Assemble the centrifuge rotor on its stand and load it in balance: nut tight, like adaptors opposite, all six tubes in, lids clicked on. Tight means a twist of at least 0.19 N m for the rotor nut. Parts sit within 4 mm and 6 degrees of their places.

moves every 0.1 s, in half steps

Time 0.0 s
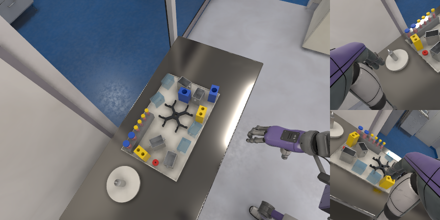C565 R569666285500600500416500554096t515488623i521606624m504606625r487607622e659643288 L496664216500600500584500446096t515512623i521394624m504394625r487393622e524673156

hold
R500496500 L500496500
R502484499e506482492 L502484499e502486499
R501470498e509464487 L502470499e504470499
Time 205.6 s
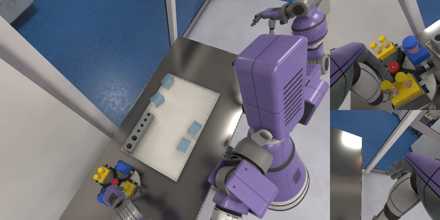C565 R603687437500600500444500583096t515488623i521606624m504606625r488607622e653695385 L433709250499600500588501452012t514469624i524442626m505441625r490457556e508676187

hold
L500502500
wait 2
L500500500t500493498i499504498m500503499
L500498500t501500500i500501500m500501500
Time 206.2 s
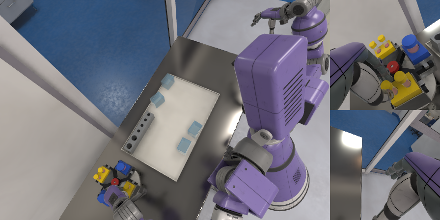C565 R603687437500600500444500583096t515488623i521606624m504606625r488607622e653695385 L433710250499600500588501452013t514470624i524442626m505440625r490457556e508676187

L500496500t500501500i500499500m500499500
L500492500t500501500i500498500m500498500
L500474508t500501500i500498500m500497500
L505456524500502500500t500502500i500497500m500497500
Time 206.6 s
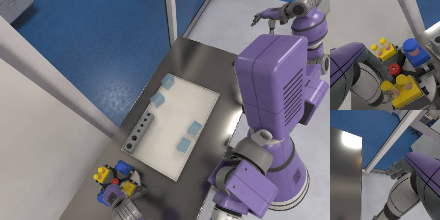C565 R603687437500600500444500583096t515488623i521606624m504606625r488607622e653695385 L434706251499600501588501452018t514472624i524440626m505438626r490457556e507676187

L513464557500504500500t500508500i500489500m500492500r500502504
L520480590500506500500t501513500i500485500m500487500r500503506
L526494615499508498500t501516500i500482500m501483500r500502508
L529502627499508498500t501517500i500483500m501483500
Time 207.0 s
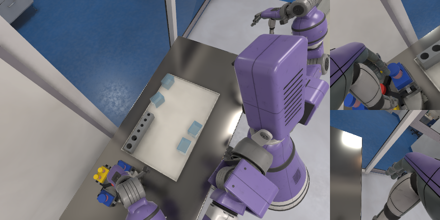C565 R603687437500600501444500583096t515488623i521606624m504606625r488607622e653695385 L438702271500600500585500448049t515486625i524422626m506422626r490460563e497672192

L529512631500510500500t500511500m501488500r500500504
L527520626500512500500t500505500
L527530626500512500500
L527534626502512499500e426480587
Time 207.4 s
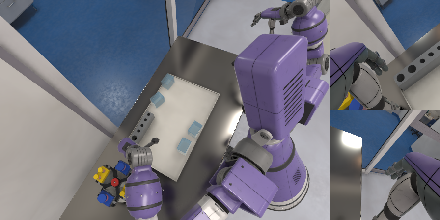C565 R603687437500600501444500583096t515488623i521606624m504606625r488607622e653695385 L444708299500600500581500441066t515494625i524413626m507413626r490460565e479668208

L529536625502512499500
L531534624501512502500
L533536624500512500500
L528532623502512499500
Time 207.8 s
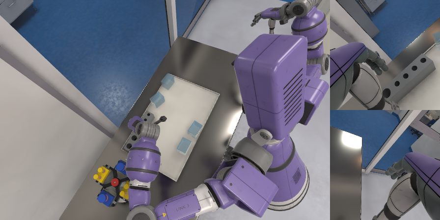C565 R603687437500600501444500583096t515488623i521606624m504606625r488607622e653695385 L451715325500600499575499434066t515494625i524413626m507413626r490460566e466665230

L531534626502512501500e466502623
L530534622501512502500e477504619
L531534626500512500500e486510623
L528534623502510499500e498516620
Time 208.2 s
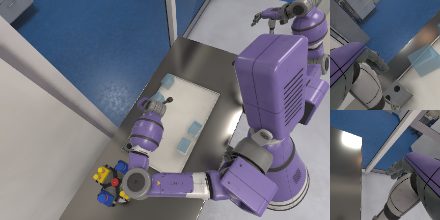C565 R603687437500600501444500583096t515488623i521606624m504606625r488607622e653695385 L458722353501600499569499428066t515494625i524413626m507413626r490460566e461666257

L525534620502508501500e508518617
L523536614501508502500e516520610
L519540592e519524590
L508540560502502501500e517524556
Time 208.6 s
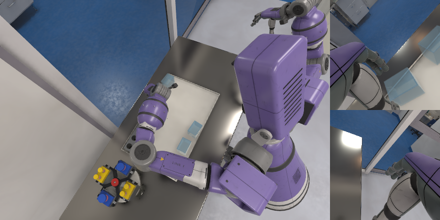C565 R603688437500600500444500583096t515488623i521606624m504606625r488607622e653695385 L463731374500600499566499425066t515494625i524413626m507413626r490460566e464670281

L500526529
hold
hold
L498500499500500500500
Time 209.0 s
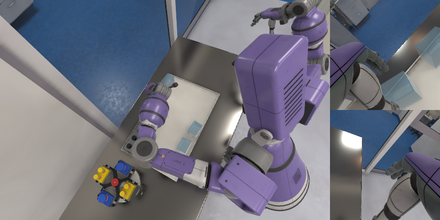C565 R603687437500600500444500583096t515488623i521606624m504606625r488607622e653695385 L463733377500600500566500425066t515494625i524413626m507413626r490460566e465672284

hold
hold
L500520500
L501540502
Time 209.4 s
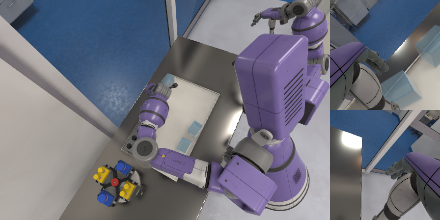C565 R603687437500600500444500583096t515488623i521606624m504606625r488607622e653695385 L463736377500600500566500425066t515494625i524413626m507413626r490460566e465673284

L501550502
L500540500
L499524498
L500508500
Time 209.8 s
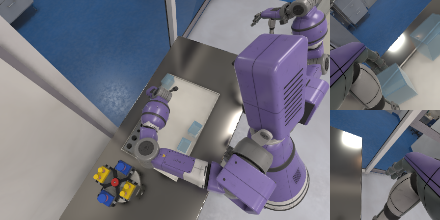C565 R603687437500600500444500583096t515488623i521606624m504606625r488607622e653695385 L463743377500600500566500425066t515494625i524413626m507413626r490460566e466678285

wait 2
L500500500
Lt500498500m500503500
Lt500496500i500502500m500505500
Lt500496500m500505500
Lt500496500m500505500
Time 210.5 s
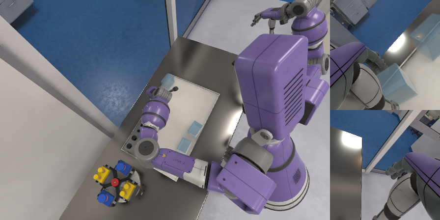C565 R603687437500600500444500583096t515488623i521606624m504606625r488607622e653695385 L463743377500600500566500425060t515491625i524415626m507417626r490460566e466678285

Lt500496500i500503500m500505500
Lt500496500m500505500
Lt500496500m500506500
Lt500496500i500503500m500506500
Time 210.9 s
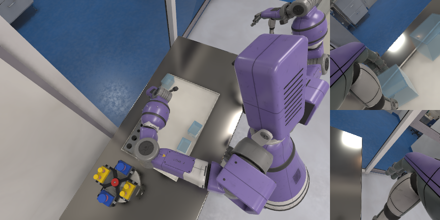C565 R603687437500600500444500583096t515488623i521606624m504606625r488607622e653695385 L463743377500600500566500425051t515487625i524417626m507423626r490460566e466678285

Lt500496500i500504500m500501500
Lt500501499i500504499
Li500506499
Lt500501500i500505500
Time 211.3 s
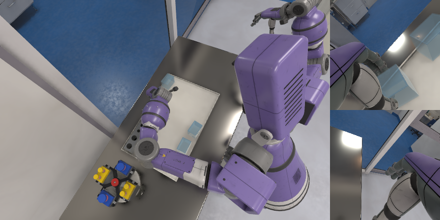C565 R603687437500600500444500583096t515488623i521606624m504606625r488607622e653695385 L463743377500600500566500425049t515487624i524423625m507423626r490460566e466678285

Li500505500
Lt500494500i500501500m500503499
Lt501482498i499505499m499508498r500500498
L499496498t502472495i499511498m499513496r500500497
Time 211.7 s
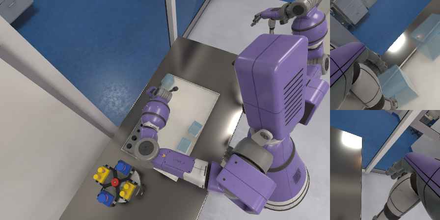C565 R603687437500600500444500583096t515488623i521606624m504606625r488607622e653695385 L463743377500600500566500425046t515486624i524425625m506425625r490460565e466678285

L499470496t502470493i499514497m499514495
L495438489500498500500t502470493i499516497m500516495r500500497e491462484
L486410467r500500497e485446463
L475400443500496500500e482446439
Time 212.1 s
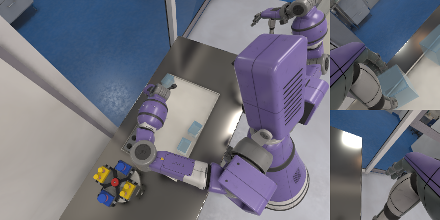C565 R603688437500600500444500583096t515488623i521606624m504606625r488607622e653695385 L461728372500600500566500425044t515485624i524426625m507426625r490460561e464671281

L460408420500494500500r500499497e482454420
L449426405499492498500e486464404
L441446394499492498500e493478398
L437452387499490498500m499515496r500499498e500484387
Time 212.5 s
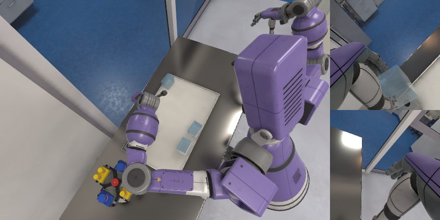C565 R603687437500600500444500583096t515488623i521606624m504606625r488607622e653695385 L451715354500600501570501429044t515485625i524426625m507426625r490459558e461664261

L438462389498488499500e507486398
L436466392498488501500e513492404
L437464394500488500500e519496409
L438460389500488500500e524500412
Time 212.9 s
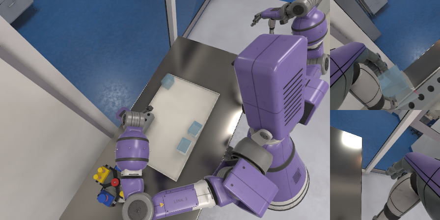C565 R603687437500600500444500583096t515488623i521606624m504606625r488607622e653695385 L436705328500600501577500436044t515485625i524426625m506426625r490458557e463662239

L440460390499488498500e527500421
L440462390498488499500e529498429
L440460390498488501500r500499499
L439460387498488501500
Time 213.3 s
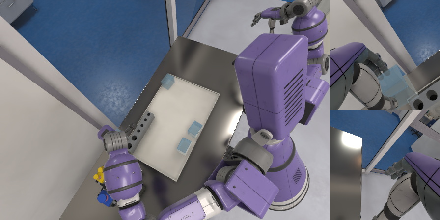C565 R603687437500600500444500583096t515488623i521606624m504606625r488607622e653695385 L423697304500600500582500443044t515485625i524426625m506426625r490457556e470662223

L440464390500488500500
L440466389500488500500
L440482389500490500500
L443500394498492501500
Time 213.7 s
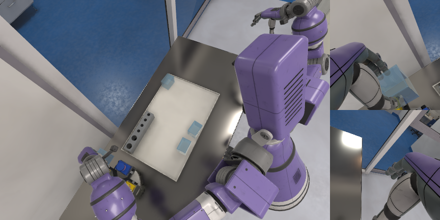C565 R603687437500600500444500583096t515488623i521606624m504606625r488607622e653695385 L411692283500600501586500449044t515485625i524426625m506426625r490457556e475664213

L452510410498492501500
L467510439
L482506468
hold
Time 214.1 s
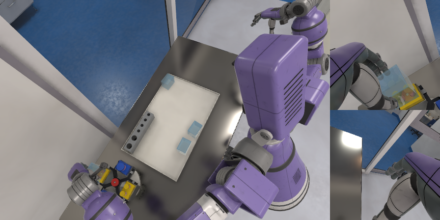C565 R603687437500600500444500583096t515488623i521606624m504606625r488607622e653695385 L404693269500600500588500452044t515485625i524426625m506426625r490457556e478666209

hold
hold
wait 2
L501500502
hold
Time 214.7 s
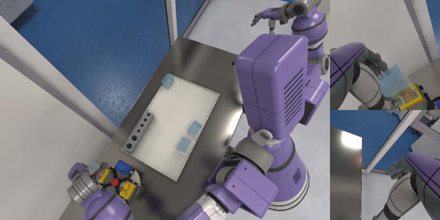C565 R603687437500600500444500583096t515488623i521606624m504606625r488607622e653695385 L404693269500600500588500452044t515485625i524426625m506426625r490457556e478665209

hold
hold
L499504502498500494500
L498510507497500488500
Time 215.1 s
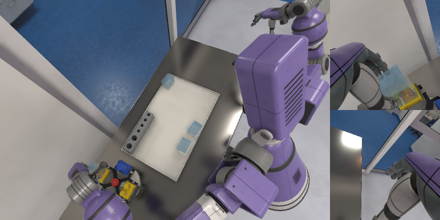C565 R603687437500600500444500583096t515488623i521606624m504606625r488607622e653695385 L404694269503600499588497452044t515485625i524426625m506426625r490457556e478665210

L496524507497502490500
L497536503
L499540498
L502538499
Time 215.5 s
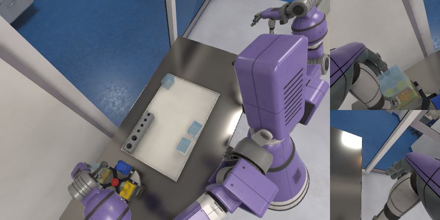C565 R603687437500600500444500583096t515488623i521606624m504606625r488607622e653695385 L403702270506600498587494451044t515485625i524426625m506426625r490457556e477666211

L501524502
hold
L500500500
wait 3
L498502501501500502500
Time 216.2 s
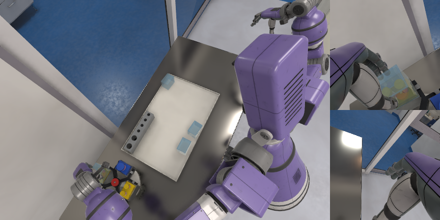C565 R603687437500600500444500583096t515488623i521606624m504606625r488607622e653695385 L403704270506600498587494451044t515485625i524426625m506426625r490457556e477667210

L498504501504500505500
L498508499504500507500
L495508497
L498510499
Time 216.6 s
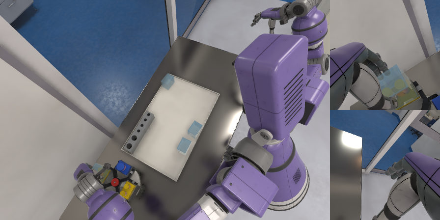C565 R603687437500600500444500583096t515488623i521606624m504606625r488607622e653695385 L403705270502600500587498451044t515485625i524426625m506426625r490457556e478667209

L499510502
L501512502
L501510502
L500508500
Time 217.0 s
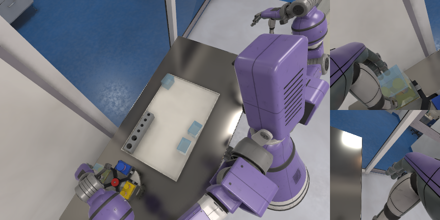C565 R603687437500600500444500583096t515488623i521606624m504606625r488607622e653695385 L402707270502600500587498451044t515485625i524426625m506426625r490457556e478668209

L498508501
L498510501
L498510501
L498512501
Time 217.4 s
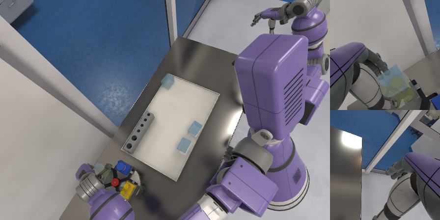C565 R603687437500600500444500583096t515488623i521606624m504606625r488607622e653695385 L402709270502600500587498451044t515485625i524426625m506426625r490457556e478668209

L498512501
L498516501t503469492i498515496m500514496
L498516499
L500500500
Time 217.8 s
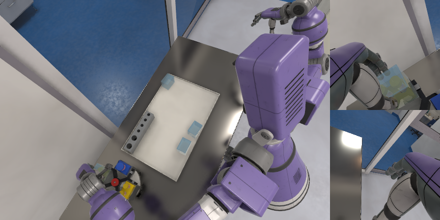C565 R603687437500600500444500583096t515488623i521606624m504606625r488607622e653695385 L402710270502600500587499451044t515485624i524426625m507426625r490457556e478668209

hold
hold
hold
hold
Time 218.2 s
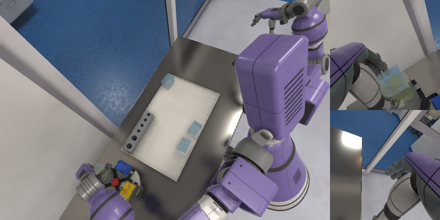C565 R603688437500600500444500583096t515488623i521606624m504606625r488607622e653695385 L402710270502600500587498451044t515485624i524426625m507426625r490457556e478668209

hold
Lt502477495i498511498m499510497
L499502498t501492499i499504499m500504499
L499500498t500501500i500499500m500499500
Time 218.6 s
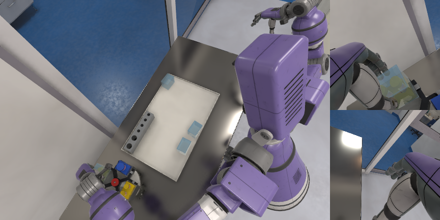C565 R603687437500600500444500583096t515488623i521606624m504606625r488607622e653695385 L402710270502600500587498451045t515486624i523426625m507426625r490457556e478668209

L499494498t500501500
L501470502t500501500i500498500m500498500
L504446507t500501500i500498500m500498500
L516448525t500504500i500494500m500493500r500501502
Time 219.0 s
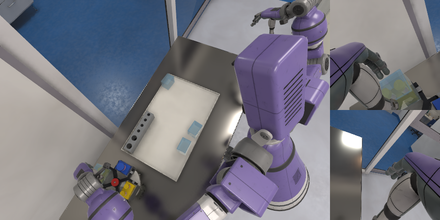C565 R603687437500600500444500583096t515488623i521606624m504606625r488607622e653695385 L402704271502600500587498451049t515488624i524423625m507424625r490457556e478667210

L526466546500502500500t500508500i500490500m500489500r500501505
L541490575t500506500i500491500r500503506
L552508597500502500500t500502500r500502507
L557520606500502500500
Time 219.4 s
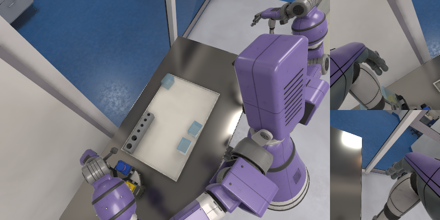C565 R603687437500600500444500583096t515488623i521606624m504606625r488607622e653695385 L411701286502600500587499450066t515495624i524413625m507413625r490460562e475666214

L557522608500504500500r500500503e471494544
L558526612r500500502e468492555
L558524610500502500500e468496562
L560526611500504500500e467498572
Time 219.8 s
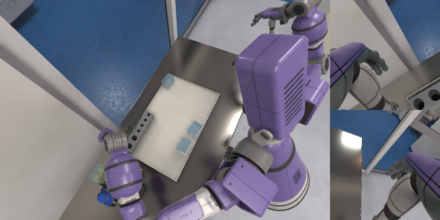C565 R603687437500600501444500583096t515488623i521606624m504606625r488607622e653695385 L423705309501600500586499448066t515494624i524413625m507413625r490460566e468665226

L559528608e470500576
L559526606500504500500e473504583
L561528607e477504590
L560530605500504500500e482506593
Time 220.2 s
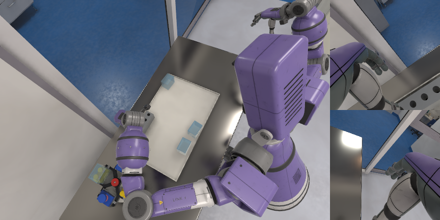C565 R603688437500600500444500583096t515488623i521606624m504606625r488607622e653695385 L436712332502600499584498446066t515494624i524413625m507413625r490460566e462666244

L560526605502504501500e489506595
L560526605e495508602
L559522606501504502500e502508606
L556524604e510510605
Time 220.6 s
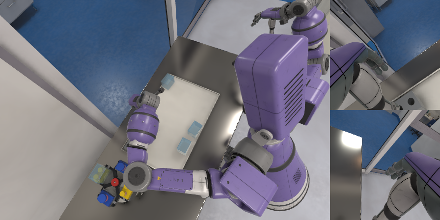C565 R603687437500600501444500583096t515488623i521606624m504606625r488607622e653695385 L449717355501600500583499444066t515494624i524413625m507413625r490460566e461667266

L557524606500504500500e519512607
L562526609e529514610
L560526610501502502500e537514610
L560526611502504501500e547516609
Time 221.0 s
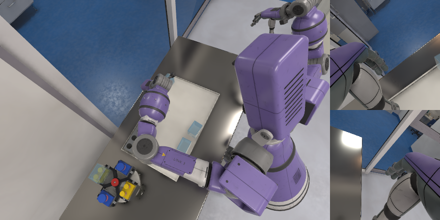C565 R603688437500600500444500583096t515488623i521606624m504606625r488607622e653695385 L462722378501600499582499443066t515494624i524413625m507413625r490460566e467670290

L560526611e559516608
L560524610502502501500
L555528602501502502500
L543534575501502502500
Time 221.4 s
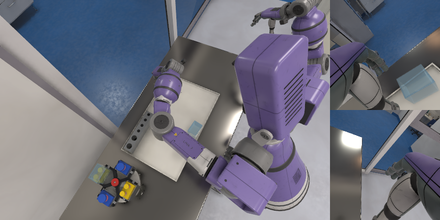C565 R603687437500600500444500583096t515488623i521606624m504606625r488607622e653695385 L475728401501600499581499441066t515494624i524413625m507413625r490460566e482674312

L526534546
L513524521
L502508506
hold
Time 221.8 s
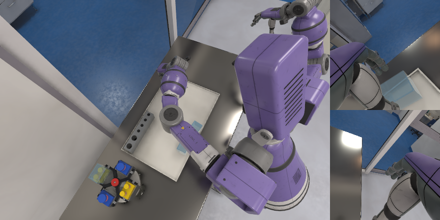C565 R603687437500600500444500583096t515488623i521606624m504606625r488607622e653695385 L479733408500600500580500441066t515494624i524413625m507413625r490460566e489677318

hold
hold
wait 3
L499500498
hold
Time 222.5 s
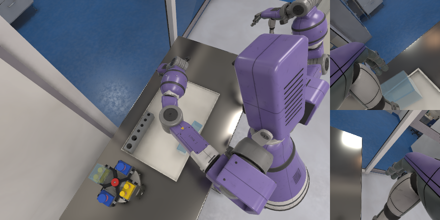C565 R603687437500600500444500583096t515488623i521606624m504606625r488607622e653695385 L478733407500600500580500441066t515494624i524413625m507413625r490460566e488677318

hold
hold
L499522504
L500542508500498500500
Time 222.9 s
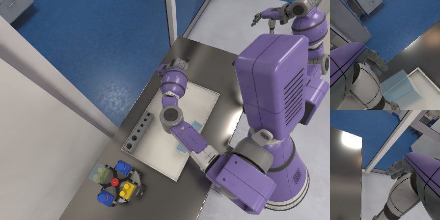C565 R603687437500600500444500583096t515488623i521606624m504606625r488607622e653695385 L478736408500600500580500441066t515494624i524413625m507413625r490460566e489678318

L502548506
L501540502e509532502
L500524500
L499510498
